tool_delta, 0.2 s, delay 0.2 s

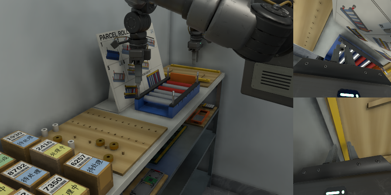R 282 368 1443, 3 100 6, -50 7 -86, 32. L -31 301 913, 0 100 0, 13 0 99, 16. Camera 1247, 0 38 92, 100 0 0

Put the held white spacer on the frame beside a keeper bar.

R500500500 L500499506500500500492
